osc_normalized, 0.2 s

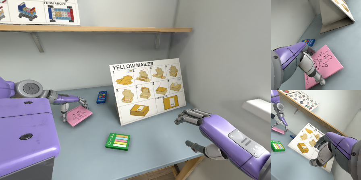R 408 79 142, 22 60 -77, 26 72 64, 48, tips 15 16 124, 21 78 125, 4 78 125, -13 79 122. L 209 543 22, 1 -1 -100, -98 -20 -1, 96, tips 15 12 123, 21 -102 125, 4 -103 125, -12 -101 122. Base. Head 46 31. Camera 191 64 387, 60 61 -52, 72 -70 0

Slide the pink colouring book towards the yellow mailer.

[0.000, 0.000, 0.000, 0.000, 0.000, 0.000, 0.00, 0.000, 0.000, 0.000, 0.000, 0.000, 0.000, 0.000, 0.000, 0.000, 0.000, 0.000, 0.000, -0.016, -0.005, -0.041, 0.008, 0.009, -0.008, -0.76, 0.000, 0.000, 0.000, 0.000, 0.000, 0.000, 0.000, 0.000, 0.000, 0.000, 0.000, 0.000, 0.000, 0.000, 0.000, 0.000, 0.000]
